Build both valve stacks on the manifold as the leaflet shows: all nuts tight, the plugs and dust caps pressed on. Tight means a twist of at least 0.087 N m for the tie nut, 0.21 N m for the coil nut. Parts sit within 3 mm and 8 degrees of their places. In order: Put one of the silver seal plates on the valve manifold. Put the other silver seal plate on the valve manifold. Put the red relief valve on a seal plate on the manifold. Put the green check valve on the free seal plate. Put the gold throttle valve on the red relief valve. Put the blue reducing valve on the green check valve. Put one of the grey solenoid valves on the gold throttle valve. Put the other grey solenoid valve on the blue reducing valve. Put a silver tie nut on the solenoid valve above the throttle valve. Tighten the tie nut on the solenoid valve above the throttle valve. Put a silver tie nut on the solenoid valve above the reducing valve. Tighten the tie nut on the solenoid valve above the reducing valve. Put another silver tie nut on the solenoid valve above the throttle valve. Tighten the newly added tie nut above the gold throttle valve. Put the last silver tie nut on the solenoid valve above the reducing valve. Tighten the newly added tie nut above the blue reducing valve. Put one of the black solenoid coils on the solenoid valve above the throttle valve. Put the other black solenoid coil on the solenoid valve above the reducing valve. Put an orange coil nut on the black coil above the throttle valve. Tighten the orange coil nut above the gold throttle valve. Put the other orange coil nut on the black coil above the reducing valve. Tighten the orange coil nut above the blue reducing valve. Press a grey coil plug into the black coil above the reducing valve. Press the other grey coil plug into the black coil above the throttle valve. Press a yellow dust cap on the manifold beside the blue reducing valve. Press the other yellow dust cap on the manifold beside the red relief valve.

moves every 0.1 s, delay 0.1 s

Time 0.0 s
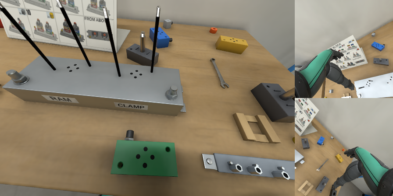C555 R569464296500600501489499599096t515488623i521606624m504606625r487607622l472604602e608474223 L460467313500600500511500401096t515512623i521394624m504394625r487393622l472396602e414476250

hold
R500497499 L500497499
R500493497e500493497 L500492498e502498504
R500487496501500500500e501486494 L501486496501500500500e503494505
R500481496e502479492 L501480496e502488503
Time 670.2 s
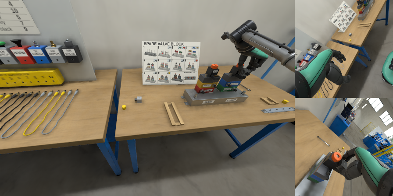C541 R627556373520598498597481515022t515531623i523568625m506568625r490543556l478542551e598528286 L413531260500600500460500408054t515488624i524419625m506418626r491460566l478461559e388527170

hold
R501493501
R501488501
R501484500
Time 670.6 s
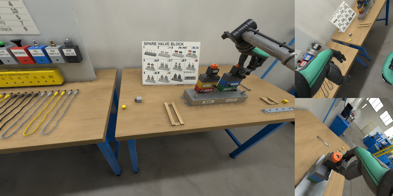C541 R627554373520598498597481515022t516531623i523568625m506568625r490543556l478542551e597528286 L413531260500600500460500408054t515488624i524419625m506418626r491460566l478461559e387527170

R500485500
R500486500
R500488500
R500492500
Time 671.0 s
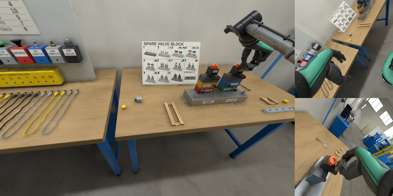C541 R627548373520598498597480515022t516531623i523568625m506568625r490543556l478542551e596525287 L413531260500600500460500408054t515488624i524419625m506418626r491460566l478461559e387527170

hold
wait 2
R500501499499500500500
R500504500498500500500
R499505500496500500500
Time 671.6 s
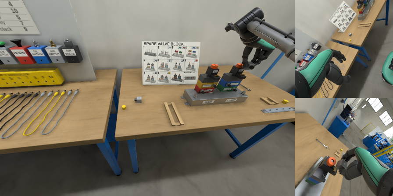C541 R627548373520598497597481515022t516531623i523568625m506568625r490543556l478542551e595525287 L413531260500600500460500408054t515488624i524419625m506418626r491460566l478461559e387527170

R499506501496499500500
R500505501496499500500
R500506500496500500500
R499505500496500500500
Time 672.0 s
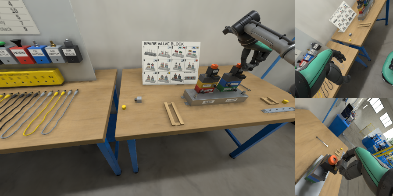C541 R627550373520598492597482517022t516531623i523568625m506568625r490543556l478542551e592525289 L413531260500600500460500408054t515488624i524419625m506418626r491460566l478461559e387527170

R499505500495500499500
R499505501496500499500
R500506501496500500500
R500506500497500500500
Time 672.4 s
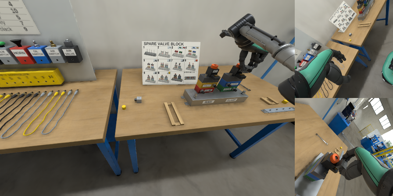C541 R627553373520597486597482518022t516531623i523568625m506568625r490543556l478542551e587526292 L413531260500600500460500408054t515488624i524419625m506418626r491460566l478461559e387527170

R500506500
R500505500
R501504500
R500503500t502533485i499482494m499483494
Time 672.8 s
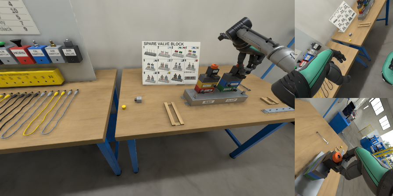C541 R627555373520597484597483519022t516531623i523568625m506568625r490543556l478542551e587527292 L413531260500600500460500408054t515488624i524419625m506418626r491460566l478461559e387527170

R500503500
R500503500
R500503500
R500504500
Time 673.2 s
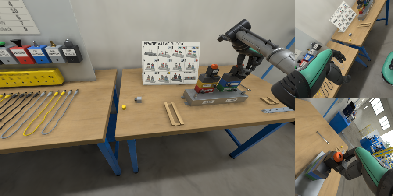C541 R627556374521597484597483519022t515531623i524568625m505568625r490543556l478542551e587527292 L413531260500600500460500408054t515488624i524419625m506418626r491460566l478461559e387527170

R500505500
R500506500
R500508500
R500509500
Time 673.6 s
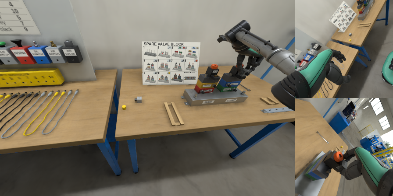C541 R627557374521597484597482519022t515531623i524568625m505568625r490543556l478542551e588528292 L413531260500600500460500408054t515488624i524419625m506418626r491460566l478461559e388527170

R500510500
R501511501
R501512501
R501501501500500500500t504532486m500481492
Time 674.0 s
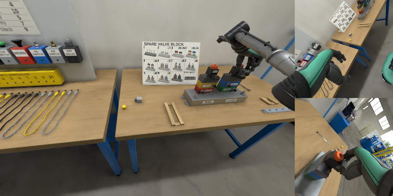C541 R627557374521597485597482518022t515532623i524569625m505569626r490543556l478542551e588528292 L413532260500600500460500408054t515488624i524419625m506418626r491460566l478461559e388527170

R501501501499500501500
hold
hold
hold
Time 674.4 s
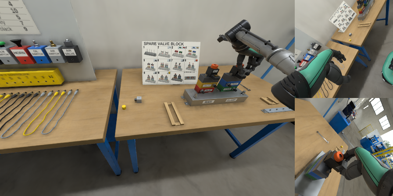C541 R627557374520597484597483518022t515531623i524568625m506568625r490543556l478542551e587527292 L413531260500600500460500408054t515488624i524419625m506418626r491460566l478461559e388527170

hold
R500501500499499500500
hold
hold
hold
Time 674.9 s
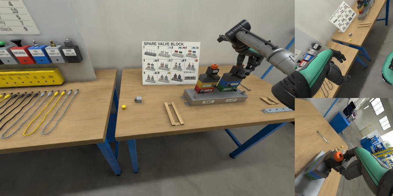C541 R627556373520596483597483519023t516531623i524569625m506568625r490543556l478542551e587527292 L413531260500600500460500408054t515488624i524419625m506418626r491460566l478461559e387527170

R500500500
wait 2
L500500500
Rt502521492i498489497m500489496
Rt500504499i500498499m500498499
Rt500499500i500501500m500501500
Rt500499500i500501500m500501500
Rt500498500i500502500m500501500
Rt500498500i500502500m500502500
Rt500490500i500507500m500507500r500499502l500499502
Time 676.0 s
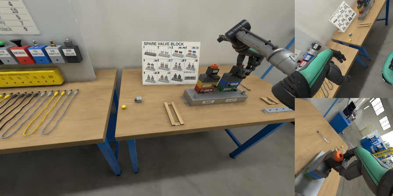C541 R627557373520596483597483519028t516528623i524571625m506571626r490543556l478542551e588527292 L413531260500600500460500408054t515488624i524419625m506418626r491460566l478461559e387527170

Rt500490501r500497504l500499503
Ri500503500m500503500r500498506l501498506
Rr500499503l500499504
Rt499499500r500500502l500500502
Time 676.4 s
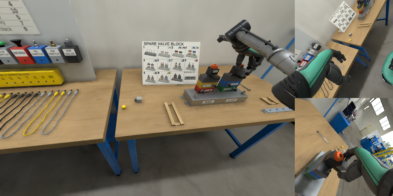C541 R627557373520596483597483519043t516518624i524577625m506576626r490540562l478540556e588527292 L413531260500600500460500408054t515488624i524419625m506418626r491460566l478461559e387527170

Rr500500502l500500502
hold
Rr500500502
Rr500500502l500500502
R500495500r500500502
R499485499r500500502l501500501
R493477497500499500500t500496500i499503500m500504499
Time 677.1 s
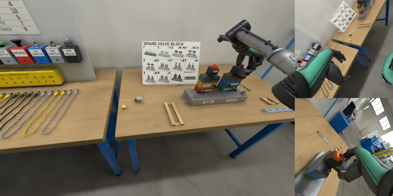C541 R627555373520596483597483519043t515518624i524576625m506576626r490540565l478540559e587526292 L413531260500600500460500408054t515488624i524419625m506418626r491460566l478461559e387527170

R482479491501495501500
R474485485501492502500m500503500
R469488479500490502500i500501500
R458487474500488503500
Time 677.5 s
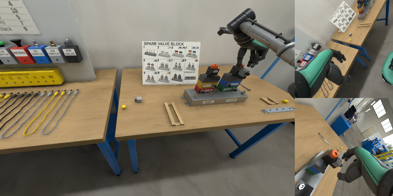C541 R619547369521597486595484527049t515515624i523579625m506580625r490540566l479540559e598526286 L413531260500600500460500408054t515488624i524419625m506418626r491460566l478461559e387527170

R449486470501485503500e526499480
R445484468501484503500e521488480
R444485467500484504500e516478481
R444488468499484505500e510477484 Le500500500
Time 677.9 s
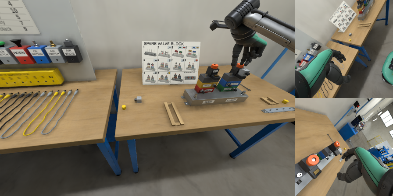C541 R598541357521598493587485546050t515515624i523579625m506579625r490540566l479540559e607522277 L413531260500600500460500408054t515488624i524419625m506418626r491460566l478461559e387527170

R443493473499483505500e503482491
R441503483499482504500e497493501
R440514493499482504500e491499509
R441524503499483504500e487503515
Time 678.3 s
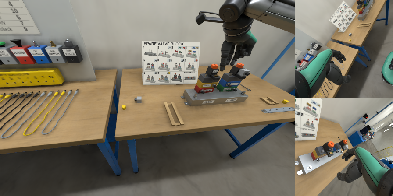C541 R574540348517598498574488566050t515515624i523579625m506579625r490540566l479540559e606518276 L413531260500600500460500408054t515488624i524419625m506418626r491460566l478461559e387527170

R443529509499484504500e483504517
R444532511499484504500
R444532511499483504500
R444532511499483504500
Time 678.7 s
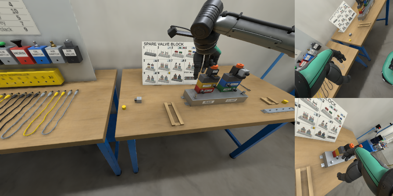C541 R551552352513599500557492582050t515515624i523579625m506579625r490540566l479540559e598521284 L413532260500600500460500408054t515488624i524419625m506418626r491460566l478461559e387527170

R444531512499483504500e476509518
R445531512499484504500e474507517
R445531512499484504500
R445532512499483504500
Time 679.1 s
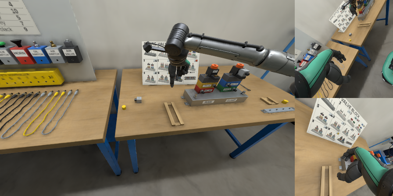C541 R527565357508600501536496593050t515515624i523579625m506579625r490540566l479540559e587524291 L413532260500600500460500408054t515488624i524419625m506418626r491460566l478461559e387527170

R445532512500483504500
R445531512500484504500e468514513
R446530511500484504500e467513511
R452527510499486503500e468513509
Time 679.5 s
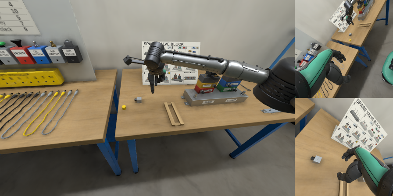C541 R504578362504600500513499599050t515515624i523579625m506579625r490540566l479540559e574530297 L413531260500600500460500408054t515488624i524419625m506418626r491460566l478461559e387527170

R461522509500488503500e474513506
R473516506500492502500e482510503
R484509504501495502500e489506502
R493504502
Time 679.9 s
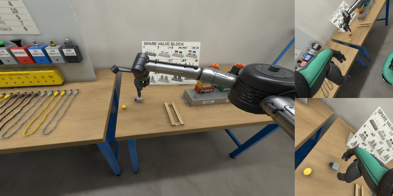C541 R489586365501600499499501600050t515515624i523579625m506579625r490540566l479540559e565534299 L413531260500600500460500408054t515488624i524419625m506418626r491460566l478461559e387527170

hold
hold
R501500500500500500500
R501503500
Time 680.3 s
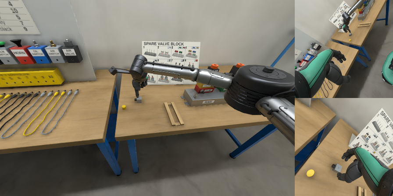C541 R488587365500600500497500600050t515515624i523579625m506579625r490540566l479540559e565534299 L413531260500600500460500408054t515488624i524419625m506418626r491460566l478461559e387527170

R502511501
R504519501t500504500i500496500m500496500
R504524501t501507500i500497500m500497499
R502523500t500501500i500499500m500499500
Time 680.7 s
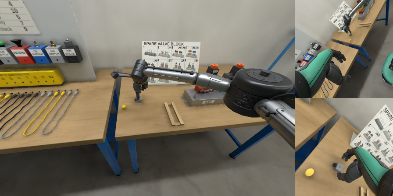C541 R490593366500600500497500600044t515518624i523577625m506577625r490540566l479540559e565538299 L413531260500600500460500408054t515488624i524419625m506418626r491460566l478461559e387527170

R500519500t500503500i500498500m500498500l500499500
R500513499t501515497i500492499m500492498r500500498l500500499
R500507499t500501500i500498500m500498500r499500500l500500501
Rr500500501
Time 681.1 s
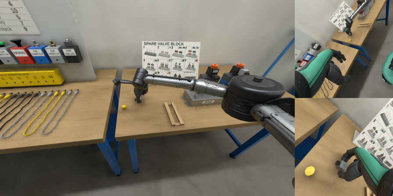C541 R490600366500600500497500600030t516527623i523572625m506572624r490540565l479539559e565541299 L413531260500600500460500408054t515488624i524419625m506418626r491460566l478461559e387527170

Rr500500501l500500501
Rt500502500i500496500m500497500
Rt500510500i500490500m500490500
Rt500509500i500491500m500491500
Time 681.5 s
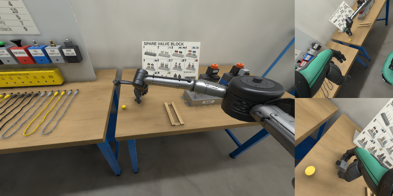C541 R490600366500600500497500600031t515524624i524570625m506571625r490540566l479539560e565541299 L413531260500600500460500408054t515488624i524419625m506418626r491460566l478461559e387527170

Rt501510498i500496499m500496499r500500499l500500499
Rt502523493i499491497m499491496r500500497l500500497
Rt504535485i498484494m499485493l501500497
Ri498483494m499483493r500500497
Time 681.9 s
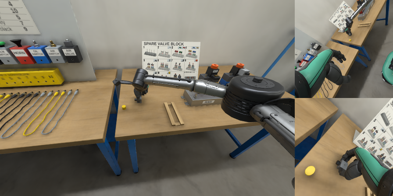C541 R490600366500600500497500600022t515530624i524567625m506567625r490540564l479539557e565541299 L413531260500600500460500408054t515488624i524419625m506418626r491460566l478461559e387527170

Rt504533486i497481494m499482493r500500497l501501498
Rl501500498
Rr500500497l500500498
Rt503534485r500500497l500500498
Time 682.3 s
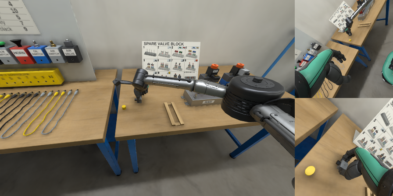C541 R490600366500600500497500600022t516530624i522567625m505566625r490540561l479540555e565541299 L413531260500600500460500408054t515488624i524419625m506418626r491460566l478461559e387527170

R500496500
R501485500500499500500r500501497l500501498e502490500
R504471499500497500500e509484499
R514459494500490500500e525481496
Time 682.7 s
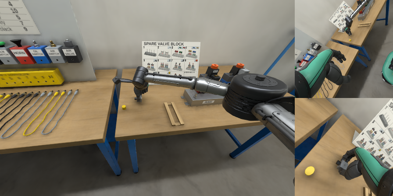C541 R490594366500600500495500600022t516530624i522567625m505566625r490541558l479541553e566538299 L413532260500600500460500408054t515488624i524419625m506418626r491460566l478461559e387527170

R523452488499483500500r500501499l500501498e539481492
R530446486499478500500e545480487
R532445484499475500500e545482483
R533444484500474500500t502534485r499501499e541484481
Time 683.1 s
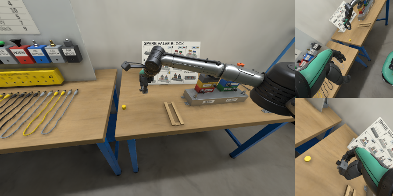C541 R501573360500600500467500594022t516530624i522567625m505566625r490542557l478542551e583529294 L413531260500600500460500408054t515488624i524419625m506418626r491460566l478461559e387527170

R532447484499475500500e534488482
R529452486499478500500e528490483
R524461489499482500500
R516472492499487500500
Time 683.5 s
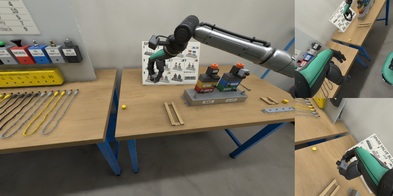C541 R513553354500600501439500580022t515530624i522567625m505566625r490542556l478542551e595525287 L413531260500600500460500408054t515488624i524419625m506418626r491460566l478461559e387527170

R510482495499492500500
R505492498499496500500
hold
hold
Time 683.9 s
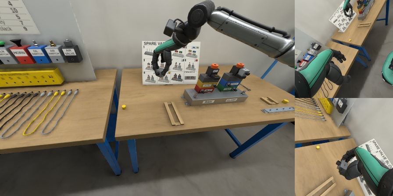C541 R516548353500600500433500575022t515530624i522567625m505566625r490542556l478542551e597524286 L413531260500600500460500408054t515488624i524419625m506418626r491460566l478461559e387527170

hold
B500497501
B500490504
Rt502533485i499482494r500501500 B500481509
B500471513
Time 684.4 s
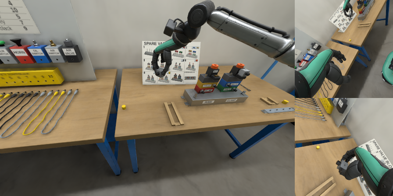C541 R516548353501600500433501575022t515530624i522567625m505566625r490542556l478542551e598524287 L413532260500600500460500408054t515488624i524419625m506418626r491460566l478461559e390527170

B501462516
B501455519
B501449522
B501443524
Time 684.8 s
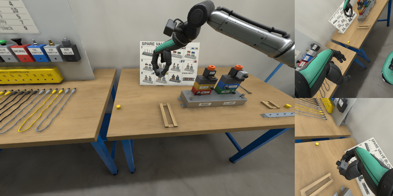C541 R516549353500600500434501575022t514530624i523566625m505567625r490543556l478542551e599524287 L413531260500600500460500408054t515488624i524419625m506418626r491460566l478461559e391527169

B502438526
Rt503532486i498483494m501483493 B502435528
B502434529
B502434528
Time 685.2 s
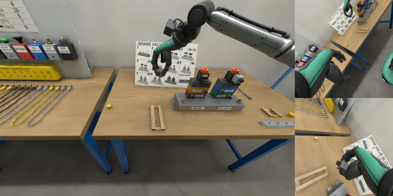C541 R516549353500600500434500575022t514530624i523566625m506567625r490543556l478542551e599524288 L413531260500600500460500408054t515488624i524419625m506418626r491460566l478461559e391527169

B502435527
B502438526
Rt503531487i498484495m498484493 B502443525
B501448522
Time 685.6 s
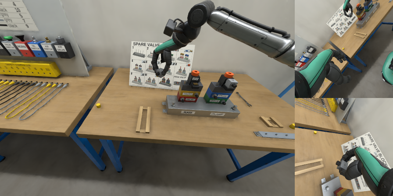C541 R516549353500600500434500575022t514530624i523566625m507567625r490543556l478542551e598524287 L413531260500600500460500408054t515488624i524419625m506418626r491460566l478461559e390527169

B501455519
B501463516
B500472513
B500481508
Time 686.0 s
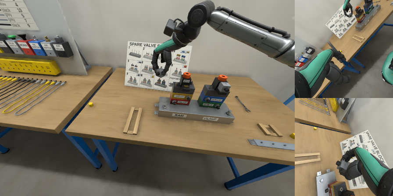C541 R516549353500600500434500575022t514530624i523566625m506567625r490543556l478542551e597524286 L413531260499600500460500408054t515488624i524419625m506418626r491460566l478461559e388527169

B500490504
hold
hold
hold
